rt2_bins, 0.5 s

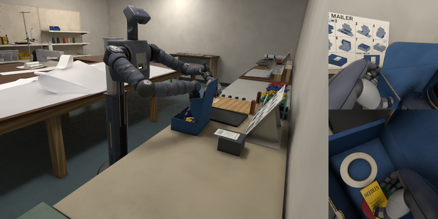R 505 -68 842, -48 -21 -85, 78 34 -52, 47, tips 15 16 124, 21 77 126, 4 79 126, -12 78 121, -28 80 109. L 590 63 1001, -2 -74 -67, -100 3 0, 44, tips 14 -16 124, 21 -77 125, 4 -73 125, -13 -72 122, -28 -74 109. Base. Camera 890 -1236 1347, -41 85 -34, 90 44 3

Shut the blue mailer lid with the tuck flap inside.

0 128 128 128 128 128 128 80 128 128 128 128 128 128 128 127 128 128 128 128 128 128 128 134 113 130 128 127 129 172 128 123 127 128 132 128 128 127 128 128 128 128 128 128 128 128 128 128
